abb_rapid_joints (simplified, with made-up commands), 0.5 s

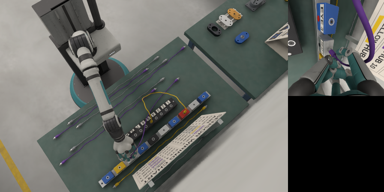R joints 16 34 75 7 33 26, 818 -193 108, 62 -10 -78, 52 -69 50, 25, tips 0 23 110, 14 -5 146, -16 -18 83, -9 12 146, -23 -8 146. Torso joints 510. Base. Camera 944 -186 1311, -27 21 -94, 62 78 -1
MoveAbsJ [15.6,33.8,75.0,7.1,32.8,25.7], v10, fine, tool0;
g_MoveTo 24.7;
Set_thumb [0.0,22.7,110.4];
Set_index [13.8,-4.8,146.4];
Set_middle [-15.9,-17.6,82.9];
Set_ring [-8.7,11.8,146.2];
Set_little [-23.0,-7.6,146.5];
Set_torso [510.3];
Set_base [0.0,0.0,0.0];

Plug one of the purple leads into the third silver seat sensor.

MoveAbsJ [15.9,30.3,83.3,11.9,22.3,20.3], v80, fine, tool0;
g_MoveTo 26.5;
Set_thumb [0.0,28.4,100.2];
Set_index [13.6,-4.8,146.4];
Set_middle [-12.6,-16.8,93.9];
Set_ring [-8.6,11.7,146.2];
Set_little [-22.8,-7.5,146.3];
Set_base [0.1,0.0,0.0];
